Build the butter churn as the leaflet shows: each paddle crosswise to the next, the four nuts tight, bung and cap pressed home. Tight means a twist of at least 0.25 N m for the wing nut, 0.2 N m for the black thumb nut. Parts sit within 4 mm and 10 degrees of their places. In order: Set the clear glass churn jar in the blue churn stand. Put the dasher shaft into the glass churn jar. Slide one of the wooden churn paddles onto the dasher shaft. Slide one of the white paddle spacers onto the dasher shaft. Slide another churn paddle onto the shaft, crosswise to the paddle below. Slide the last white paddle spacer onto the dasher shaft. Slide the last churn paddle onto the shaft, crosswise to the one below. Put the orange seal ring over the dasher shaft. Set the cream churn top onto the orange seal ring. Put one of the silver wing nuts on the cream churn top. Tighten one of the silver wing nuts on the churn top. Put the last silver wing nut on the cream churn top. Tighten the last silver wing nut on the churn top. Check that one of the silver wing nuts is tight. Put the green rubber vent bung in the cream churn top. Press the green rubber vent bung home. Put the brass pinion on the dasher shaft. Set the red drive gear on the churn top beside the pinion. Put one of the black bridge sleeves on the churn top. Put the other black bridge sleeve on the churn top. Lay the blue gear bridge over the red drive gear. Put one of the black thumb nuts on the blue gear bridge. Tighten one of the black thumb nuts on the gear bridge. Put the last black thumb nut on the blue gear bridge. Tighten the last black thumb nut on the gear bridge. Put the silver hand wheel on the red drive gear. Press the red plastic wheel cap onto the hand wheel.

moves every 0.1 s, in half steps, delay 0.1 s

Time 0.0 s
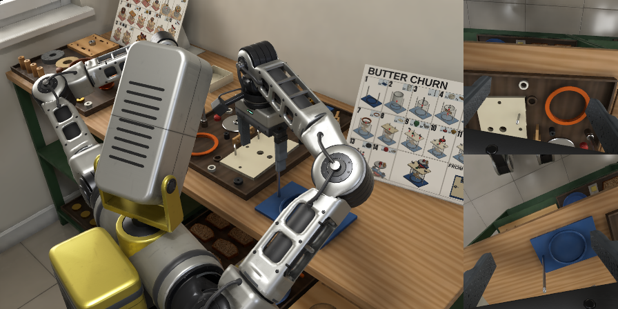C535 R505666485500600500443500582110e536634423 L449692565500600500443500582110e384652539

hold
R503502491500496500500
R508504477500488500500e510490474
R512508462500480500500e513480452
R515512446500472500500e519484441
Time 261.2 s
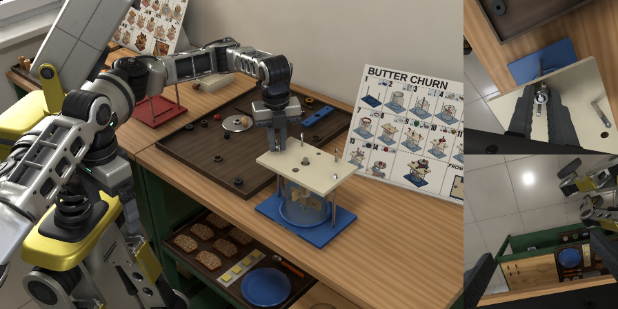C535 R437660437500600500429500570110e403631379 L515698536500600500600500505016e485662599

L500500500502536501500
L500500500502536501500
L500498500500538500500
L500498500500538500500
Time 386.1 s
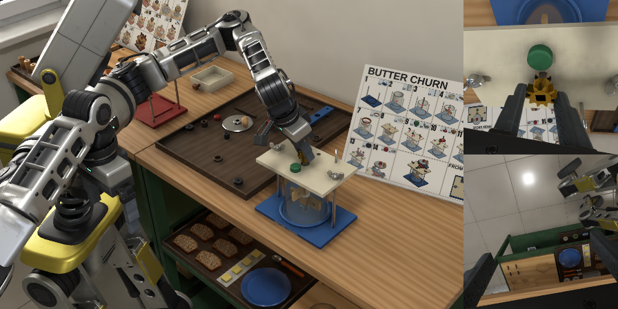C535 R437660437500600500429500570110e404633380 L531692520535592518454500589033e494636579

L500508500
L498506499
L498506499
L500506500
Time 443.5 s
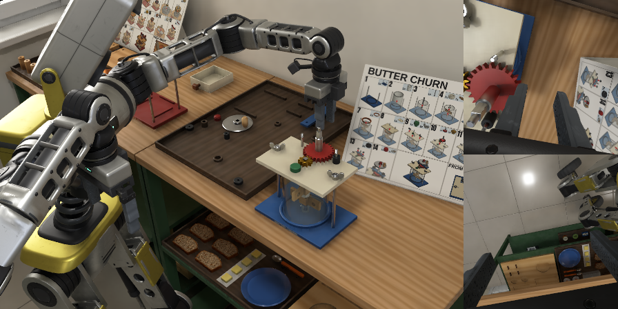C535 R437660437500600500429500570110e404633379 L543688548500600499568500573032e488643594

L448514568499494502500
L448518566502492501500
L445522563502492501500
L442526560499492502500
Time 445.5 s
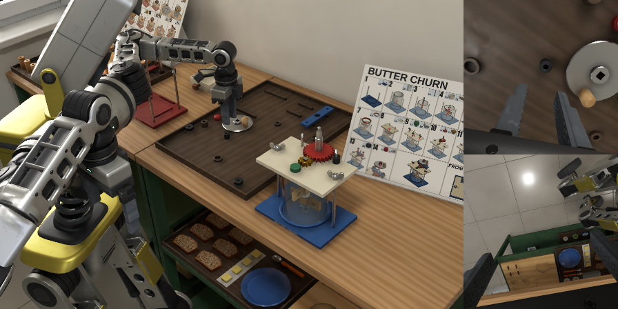C535 R437660437500600500429500570110e404633380 L481722610500600499545500589032e411663626

L487536512
L497534503
L501526498e504506499
L501516498
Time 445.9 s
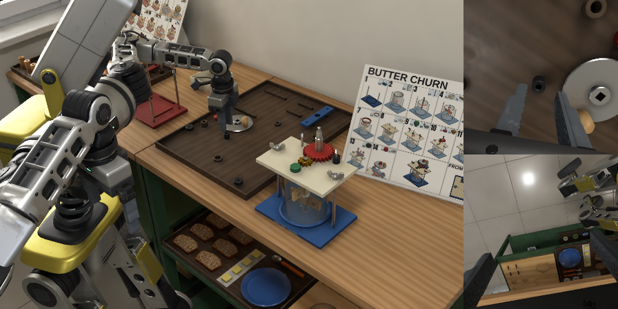C535 R437660437500600500429500570110e404633379 L480729612500600500545500589032e410664625

L500508500
hold
hold
hold
L499502497500500500503
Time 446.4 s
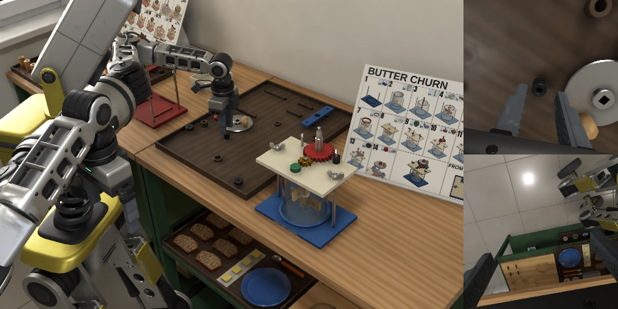C535 R437660437500600500429500570110e404633379 L480730612500600500545500589032e410664625

L499506497500500500503
L498508499500500500494
L500506500
L501506498
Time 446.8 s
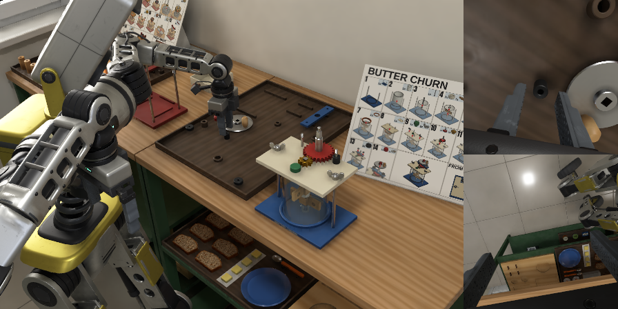C535 R437660437500600500429500570110e404633379 L479732611500600500545500589029e410664625

L501508498
L501508498
L501508498
L501508498500500500503
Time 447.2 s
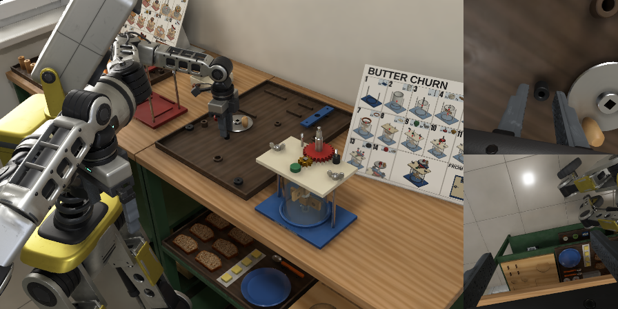C535 R437660437500600500429500570110e404633379 L480733611500600500545500589029e410664625

L498508499
L498508499500500500497
L500508500
L500508500
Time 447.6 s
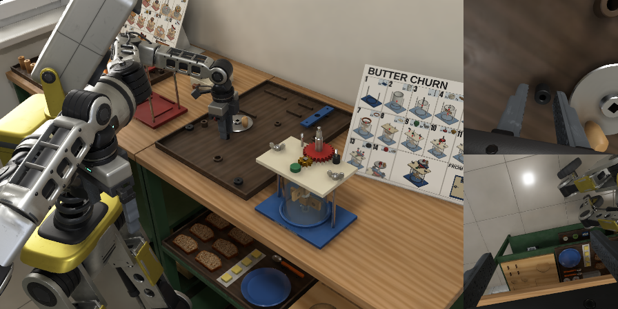C535 R437660437500600500429500570110e404633379 L479735611500600500545500589028e411664625

L500506500
L500504500
hold
L498502499
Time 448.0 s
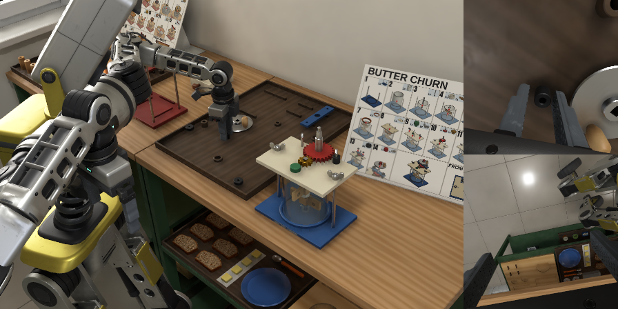C535 R437660437500600500429500570110e404633379 L479736611500600500545500589028e411664625

hold
L500500500
L500500500500500500495
hold
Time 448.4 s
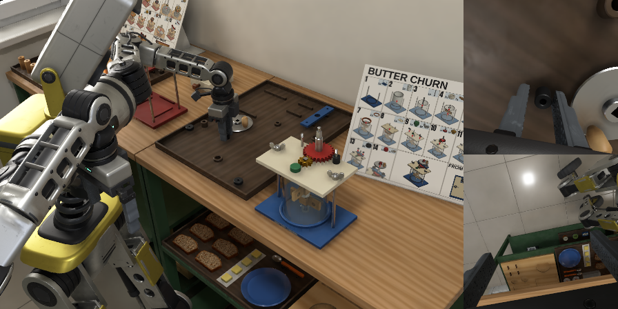C535 R437660437500600500429500570110e404633379 L479736611500600500545500589023e411664625

L500500500500500500495
hold
L500500500500500500495
hold
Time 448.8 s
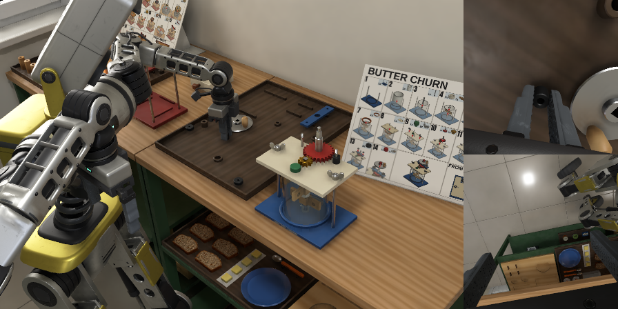C535 R437660437500600500429500570110e404633379 L479736611500600500545500589016e411664625

hold
hold
L500500500500500500495
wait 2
L501482498e498504499
L504460495
L506440489
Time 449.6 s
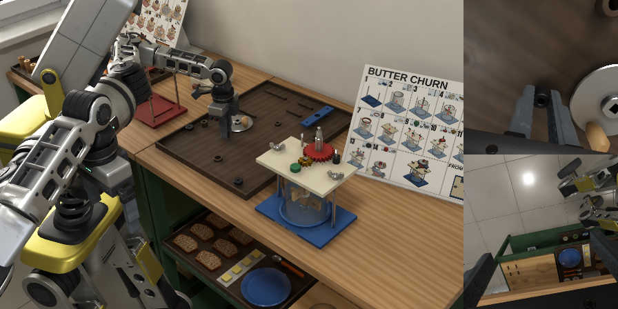C535 R437660437500600500429500570110e404633380 L480732610500600500545500589016e410664625

L511428483e510496502
L523434472499504502500
L535444462499510502500
L544450448500512500500
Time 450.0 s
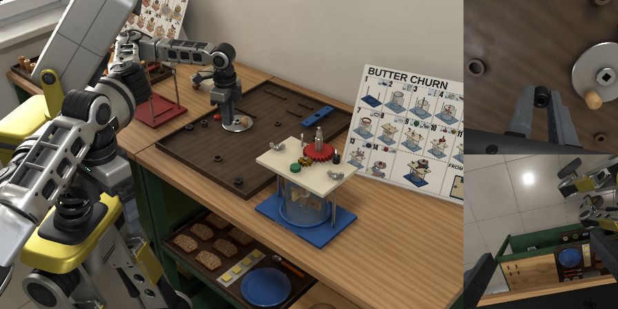C535 R437660437500600500429500570110e404633380 L484718604499600500548501588016e416663627

L547454441500510500500
L545458440500510500500
L545460442500512500500
L545458442500512500500
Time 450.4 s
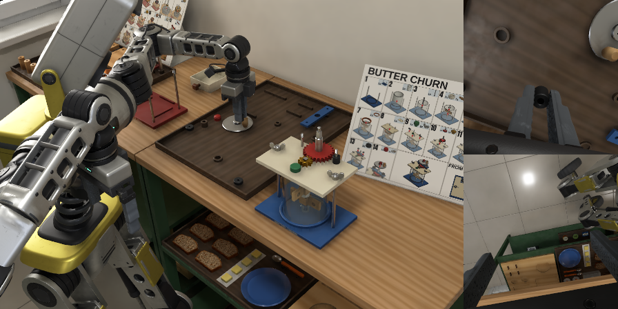C535 R437660437500600500429500570110e404633380 L495708591500600500555500583016e433659627

L547458441498510499500
L546458438498510499500
L542458439500512500500
L539458440500512500500
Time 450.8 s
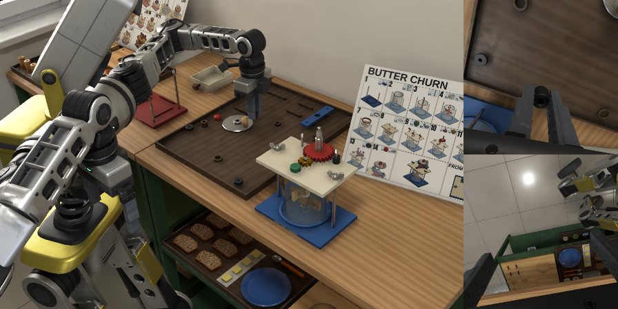C535 R437660437500600500429500570110e404633380 L504698577499600500562500578016e451656624

L539458440500510500500
L540458438500510500500e570472466
L540460436500510500500
L540460438498510499500
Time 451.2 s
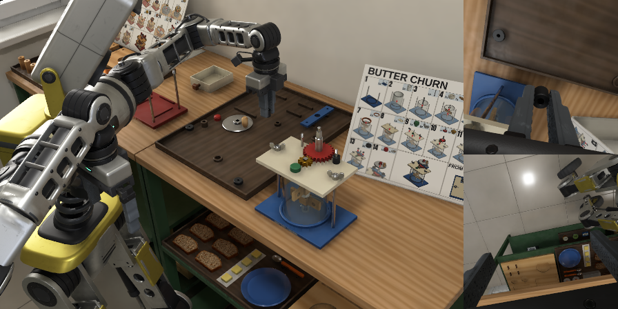C535 R437660437500600500429500570110e404632379 L513689563499600500568501573016e467650616

L538460442499510497500e554470458
L536468447501508498500
L537478450500504500500
L535490451
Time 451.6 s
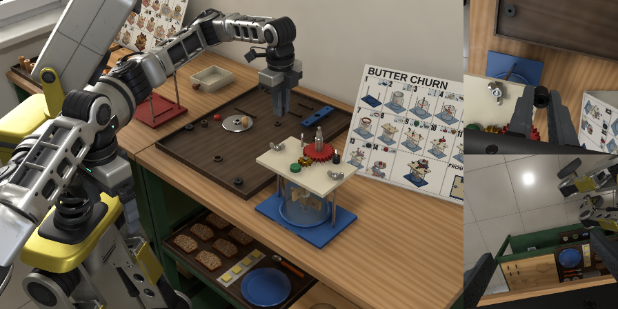C535 R437660437500600500429500570110e404633379 L522682551499600500572501569016e478644606

L532498454
L530502458
L530502460
L524506468
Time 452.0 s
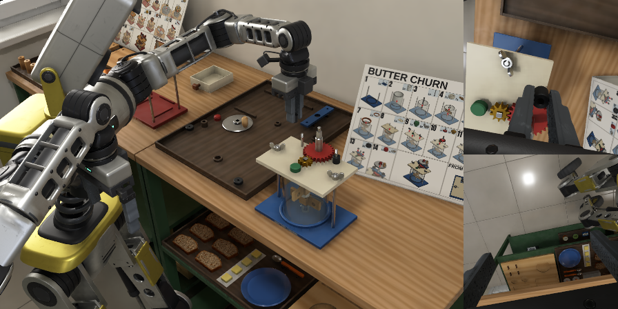C535 R437660437500600500429500570110e404633379 L528682541499600500572501569016e486642597

L516508478
L510512489
L506512496
L503510499
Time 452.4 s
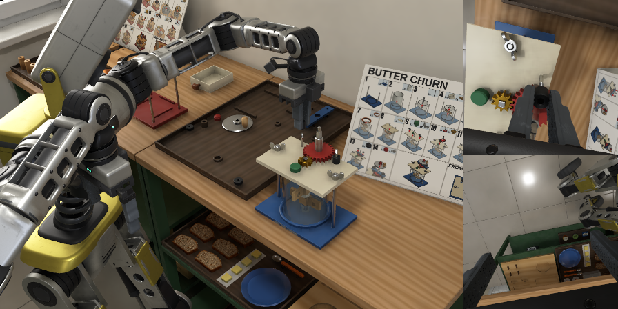C535 R437660437500600500429500570110e404633379 L531684538499600500572501569016e488643594

L502508501
hold
L499502502
hold
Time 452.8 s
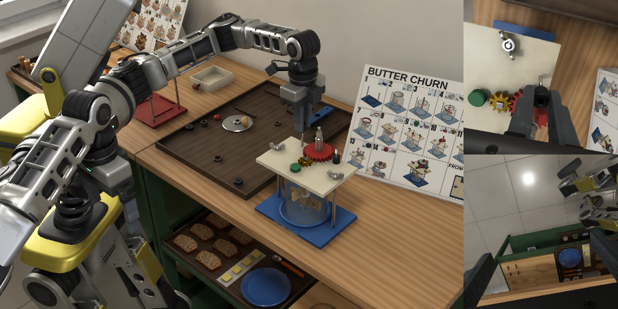C535 R437660437500600500429500570110e404633379 L531685538500600500572501569016e488643594

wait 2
L500502500
L498504499
L498506499
L500506500
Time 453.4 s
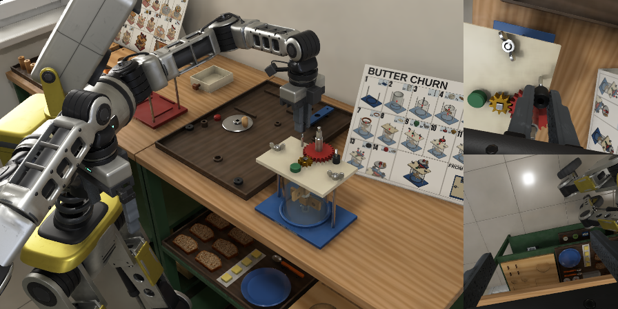C535 R437660437500600500429500570110e404633379 L531686538500600500572501569016e488643594

L500506500
L500506500
L501506498
L501506498e498494499
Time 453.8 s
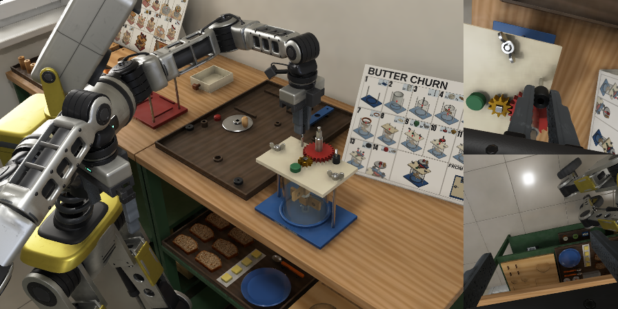C535 R437660437500600500429500570110e404633379 L531687538499600500572501569016e488644595

L500506500
L499504502
L497506501
L498506499
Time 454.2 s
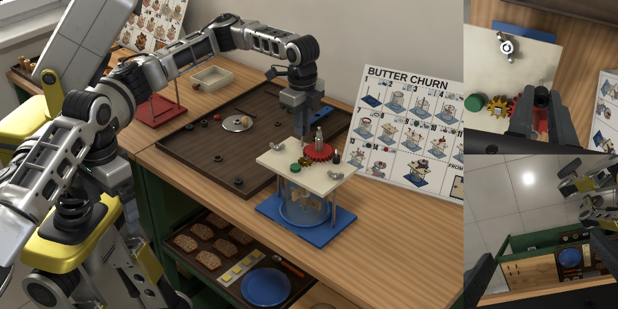C535 R437660437500600500429500570110e404633380 L531688538500600500572501569016e487643595

L498506499
L500508500
L500508500
L500506500
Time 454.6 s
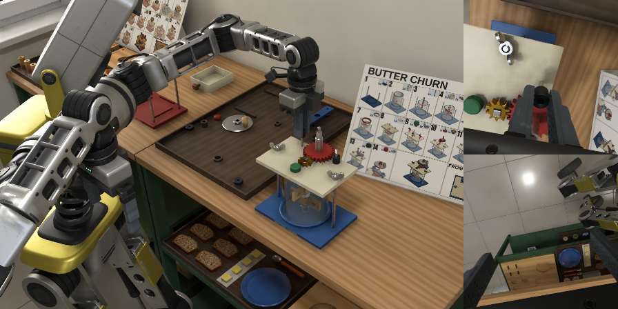C535 R437660437500600500429500570110e404633380 L531690538500600500572500569016e487644595

L502506501
L503508499
L501510498
L501510498
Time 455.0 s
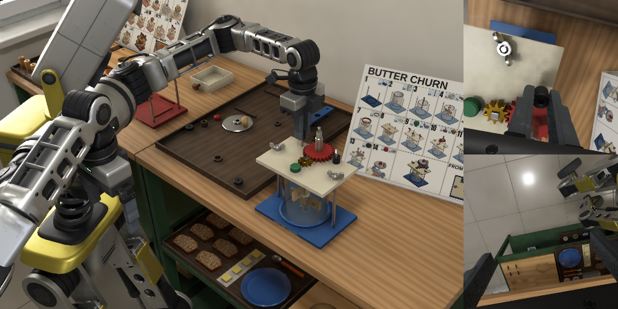C535 R437660437500600500429500570110e404633380 L531691538499600500572501569016e488645595

L501510498
L501510498
L501512498
L501512498
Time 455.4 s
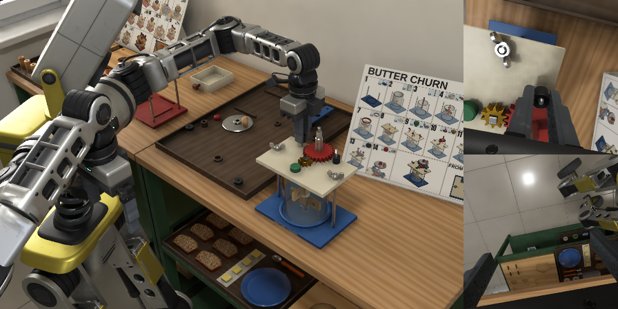C535 R437660437500600500429500570110e404633380 L531694538499600500572501569016e488645595

L501512498
L500498500
L501492498
hold
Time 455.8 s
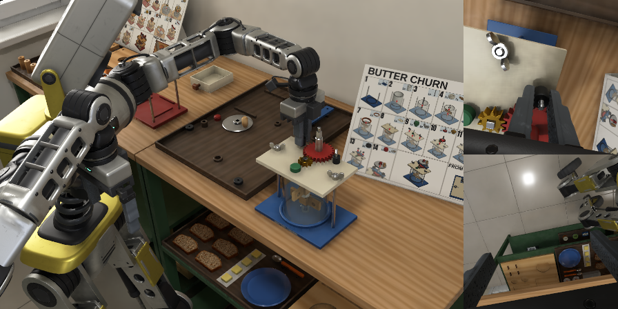C535 R437660437500600500429500570110e404633380 L531695538499600500572501569016e488646595

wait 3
L501500498
L501504498
L500508500
L500508500
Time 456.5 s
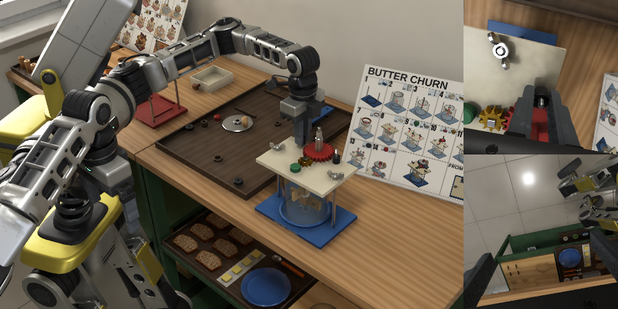C535 R437660437500600500429500570110e404633380 L531695538500600500572501569016e488646595

L500508500
L500508500
L499508502
L499506502
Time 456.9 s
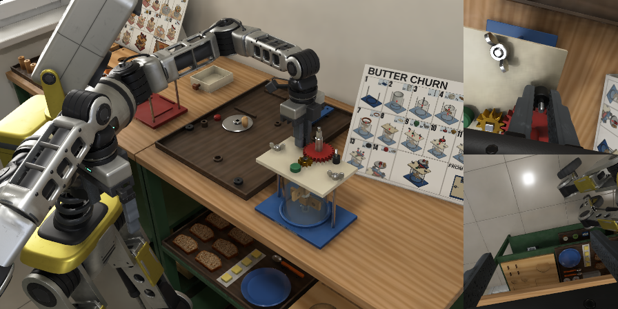C535 R437660437500600500429500570110e404633380 L531697538500600500572501569016e488647595

L499506502
L499510502
L500500500500500500500
hold
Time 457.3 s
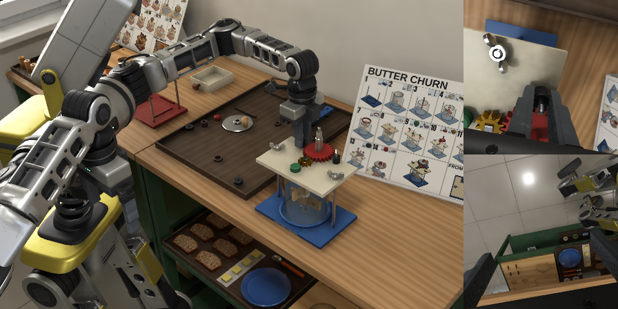C535 R437660437500600500429500570110e404633380 L531697538500600500572500569016e487647596

hold
L499500502
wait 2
L500500500500500500515
L499500502500500500512
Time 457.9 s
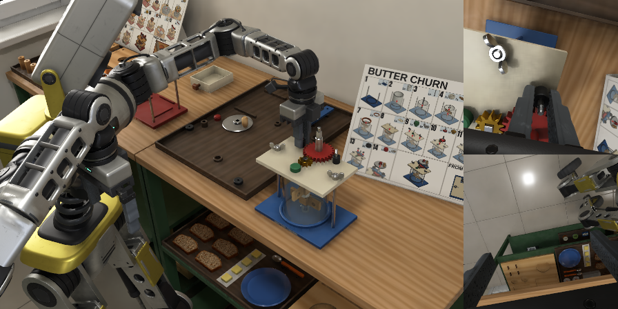C535 R437660437500600500429500570110e404633380 L531697538500600499572500569019e487647596

hold
L500500500
hold
hold
hold
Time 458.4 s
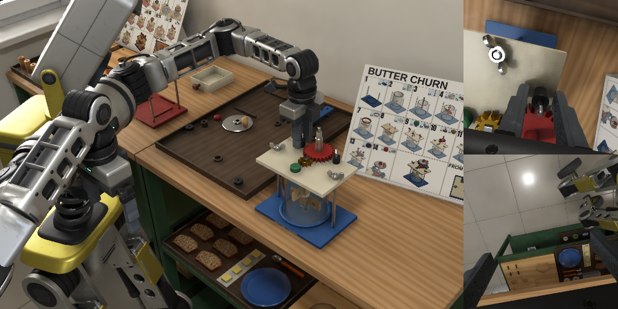C535 R437660437500600500429500570110e404633380 L531697538500600499572500569028e487647596

hold
L499482502
L499462504500500500503
L499452515500496500500
L498454529502490501511
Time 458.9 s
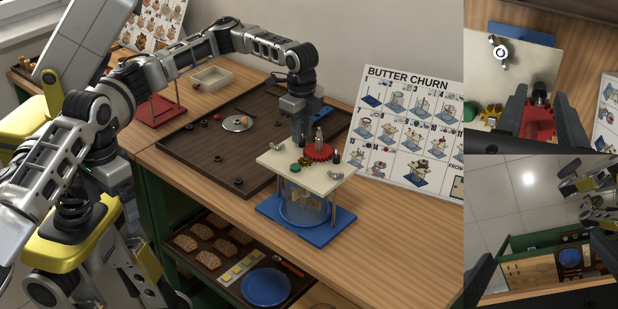C535 R437660437500600500429500570110e404633380 L531690540500600499572500570031e487645596

L498468546502480501500
L497484561500472500508
L498496570500470500500
L502504571502468501500
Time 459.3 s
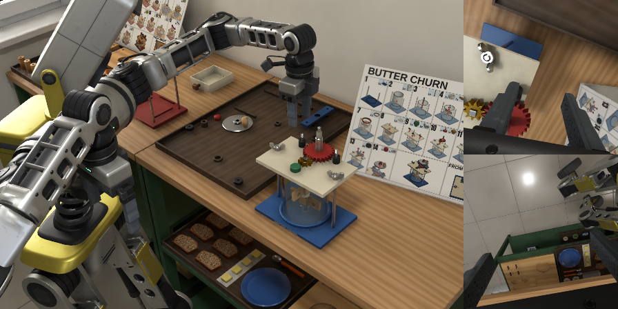C535 R437660437500600500429500570110e404633380 L530686552500600500557500582050e481645603

L505514568502468501500
L508522567500468500500
L512526566500468500500
L513526564500468500500
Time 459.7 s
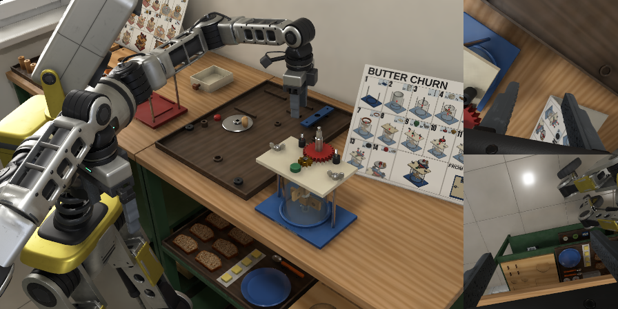C535 R437660437500600500429500570110e404633380 L532690568500600500535500594050e475649609

L513526564500468500500
L513524564500468500500
L511524564502470501500
L509522563503470499500
